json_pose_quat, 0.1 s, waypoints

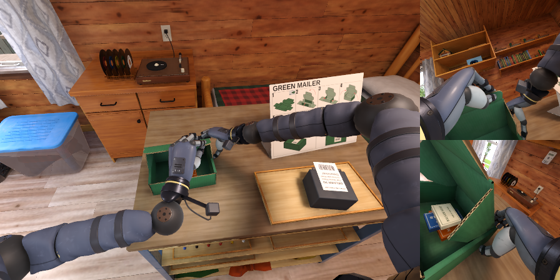R 620 -119 59, 8 35 -94, 83 50 25, 60, tips 15 9 124, 21 84 125, 3 85 125, -13 85 122, -28 87 109. L 504 -75 223, 75 -51 -41, -48 1 -88, 0, tips 16 -38 124, 22 -50 126, 5 -51 125, -13 -50 122, -28 -50 110. Base. Head -12 46. Camera 128 -17 632, 68 -15 -72, -22 -98 0
{"right": {"position": [0.620, -0.119, 0.059], "rotation": [0.049, -0.468, -0.865, -0.173], "gripper": 0.060, "thumb": [0.015, 0.009, 0.124], "index": [0.021, 0.084, 0.125], "middle": [0.003, 0.085, 0.125], "ring": [-0.013, 0.085, 0.122], "little": [-0.028, 0.087, 0.109]}, "left": {"position": [0.504, -0.075, 0.223], "rotation": [0.189, -0.486, 0.686, -0.507], "gripper": 0.000, "thumb": [0.016, -0.038, 0.124], "index": [0.022, -0.050, 0.126], "middle": [0.005, -0.051, 0.125], "ring": [-0.013, -0.050, 0.122], "little": [-0.028, -0.050, 0.110]}, "base": [0.000, 0.000, 0.000], "head": [-0.218, 0.803]}

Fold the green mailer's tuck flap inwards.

{"right": {"rotation": [0.048, -0.472, -0.863, -0.174], "ring": [-0.012, 0.085, 0.121], "little": [-0.028, 0.086, 0.109]}, "left": {"position": [0.506, -0.075, 0.209], "rotation": [0.291, -0.405, 0.647, -0.577], "thumb": [0.019, -0.069, 0.109], "index": [0.019, -0.032, 0.118], "middle": [0.005, -0.044, 0.121], "ring": [-0.012, -0.045, 0.120], "little": [-0.027, -0.047, 0.109]}, "head": [-0.229, 0.801]}
